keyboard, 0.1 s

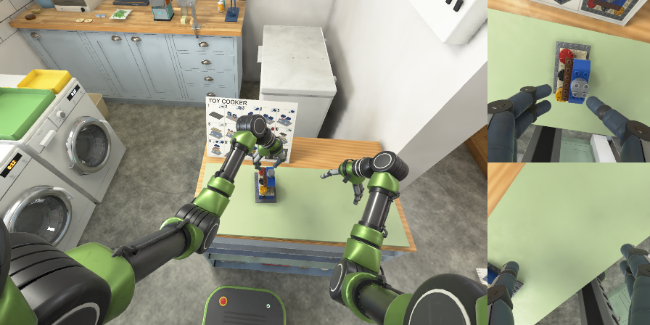R 372 764 401, 0 100 0, 72 0 -69, 126, tips 0 -75 146, 12 74 146, -12 74 147. L 93 737 488, 0 100 -1, 100 0 3, 45, tips 0 32 145, 12 -30 147, -12 -30 147. Base. Camera 934, 0 83 56, 100 0 0

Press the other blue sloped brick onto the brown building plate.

L> a19 r2 w2 q1
